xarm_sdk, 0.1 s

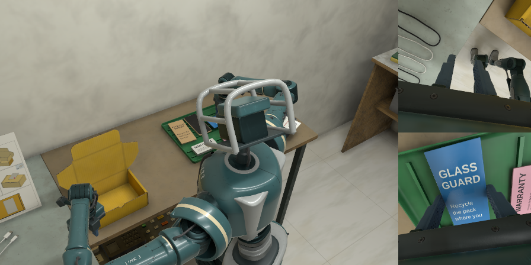R 357 -595 38, 0 0 -100, -90 43 0, 71. L 393 287 133, 0 0 -100, -12 -99 0, 32. Base. Camera -241 811 1274, 34 -67 -66, -87 -49 5
right.set_servo_cartesian([356.6, -594.8, 38.0, 180.0, -0.1, -115.5])
right.set_gripper_position(549)
left.set_servo_cartesian([393.4, 287.3, 133.0, -179.8, 0.0, -7.2])
left.set_gripper_position(247)
base.move(0.0, 0.0, 0.0)

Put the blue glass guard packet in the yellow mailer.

right.set_servo_cartesian([356.0, -580.3, 69.0, 179.9, -0.1, -115.5])
right.set_gripper_position(472)
left.set_servo_cartesian([393.3, 287.4, 133.0, -179.8, 0.0, -7.2])
base.move(0.1, 0.2, 0.0)
